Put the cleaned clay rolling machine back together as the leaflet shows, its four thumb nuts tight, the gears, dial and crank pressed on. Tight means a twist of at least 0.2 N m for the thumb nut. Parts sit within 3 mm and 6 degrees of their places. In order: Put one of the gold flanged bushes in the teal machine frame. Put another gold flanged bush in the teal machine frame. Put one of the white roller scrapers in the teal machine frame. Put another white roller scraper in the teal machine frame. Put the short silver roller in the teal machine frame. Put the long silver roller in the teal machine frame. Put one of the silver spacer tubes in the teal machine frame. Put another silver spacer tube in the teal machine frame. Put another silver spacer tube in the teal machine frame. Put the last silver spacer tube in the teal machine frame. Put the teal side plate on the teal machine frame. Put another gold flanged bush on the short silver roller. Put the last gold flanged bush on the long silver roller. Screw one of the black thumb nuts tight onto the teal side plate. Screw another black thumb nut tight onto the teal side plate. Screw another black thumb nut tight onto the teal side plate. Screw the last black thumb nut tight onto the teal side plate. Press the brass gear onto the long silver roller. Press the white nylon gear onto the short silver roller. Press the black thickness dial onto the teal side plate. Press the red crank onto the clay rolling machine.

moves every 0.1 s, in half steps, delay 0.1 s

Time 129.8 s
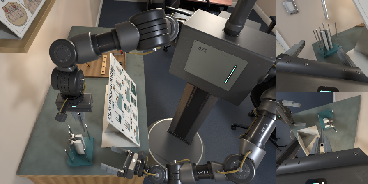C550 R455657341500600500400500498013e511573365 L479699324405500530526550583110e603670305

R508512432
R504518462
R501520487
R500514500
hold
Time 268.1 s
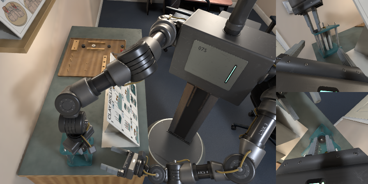C550 R456689327500600500439500420024e505595358 L479699324405500530526550583110e603670305

R500500500498610499500e503504499
R500500500498610499500e503506497
R500500500500610500500
R500500500500610500500e500498500
R500500500500612500500e503502499
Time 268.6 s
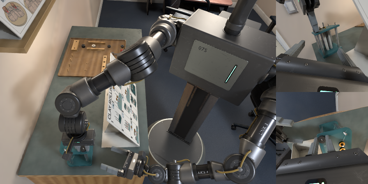C550 R456690327500600500400500506024e505595359 L479699324405500530526550583110e603670305

R500500500500610500500e503502499
R500500500500610500500e500500500
R500500500500610500500e501502498
R500500500500604500500
R500500500500580500500e500502500
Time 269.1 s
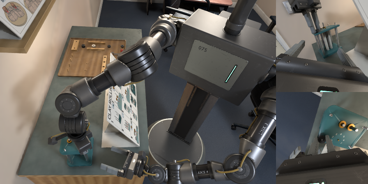C550 R456690327500600500450500586024e505595358 L479699324405500530526550583110e602670305

R500500500500552500500
R500500500500526500500
hold
hold
R500500500500514500500
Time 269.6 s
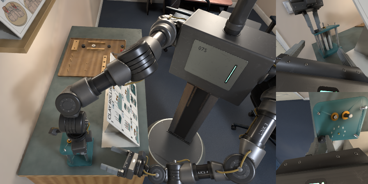C550 R456690327500600500481500598024e505595358 L479699324405500530526550583110e603670305

R500500500500528500500
R500500500500536500500e500502500
R500500500500536500500
R500500500500536500500
R499498502500534500500
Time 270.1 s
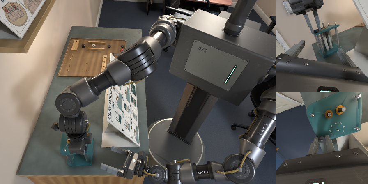C550 R456690327500600500506500600024e505595359 L479699324405500531526550583110e603670305

R499498502500522500500
hold
R500498500500502500500
hold
hold
hold
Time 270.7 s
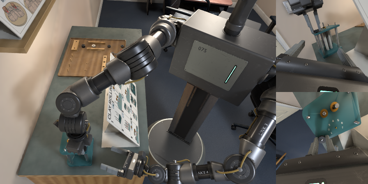C550 R456690327500600500520500598024e505594359 L479699324405500530526550583110e603670305

hold
R499498502
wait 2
R499498502500514500500e502508496
R499498502500530500500
R499498502500536500500e501504498
R499498502500536500500
R499498502500536500500e500502500
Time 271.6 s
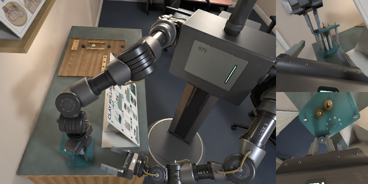C550 R456690327500600500538500593024e505594359 L479699324405500530526550583110e603670305

R499498502500536500500
R499498502500524500500e501506498
hold
hold
hold
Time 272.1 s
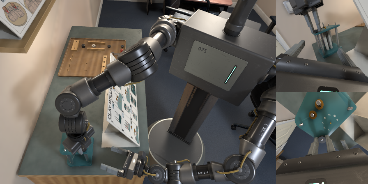C550 R456690327500600500556500583024e505595358 L479699324405500530526550583110e603670305

R499498502500514500500
R499498502500528500500
R499498502500536500500
R499498502500536500500
R499498502500538500500
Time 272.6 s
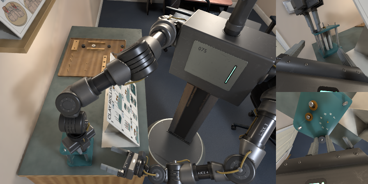C550 R456690327500600500570500571024e505594359 L479699324405500530526550583110e603670305

R499498502500536500500
R499498502500522500500
R499498502500508500500
hold
hold
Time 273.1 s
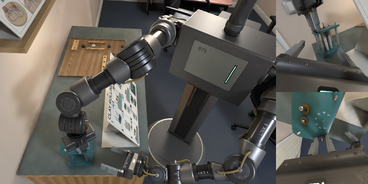C550 R456690327500600500583500556024e505593359 L479699324405500530526550583110e603670305

R499498502500514500500
R499498502500528500500
R499498502500536500500
R499498502500538500500
R499498502500536500500
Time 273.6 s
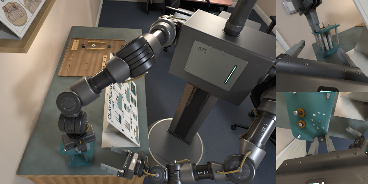C550 R456690327500600500592500538024e504592360 L479699324405500530526550583110e603670305

R499498502500534500500
R499498502500522500500
hold
hold
R499498502500500500515
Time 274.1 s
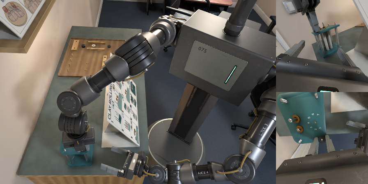C550 R456690327500600500598500519024e503591361 L479699324405500530526550583110e603670305

R499498502500500500508
hold
hold
hold
hold
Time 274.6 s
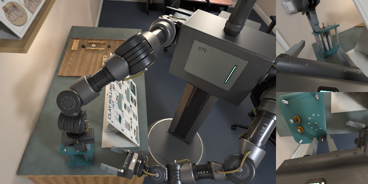C550 R455689328500600500598500519032e503590361 L479699324405500531526550583110e603670305

R501500498500496500500
R500500500500486500500
R500500500500470500500
R500498500500440500500
R500498500500414500500
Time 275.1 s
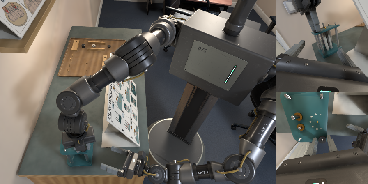C550 R456689327500600500594500534032e503591361 L479699324405500531526550583110e603670305

R502500501500402500500
R502502501500400500500
R500500500500400500500
R500500500500398500500
R500498500500398500500
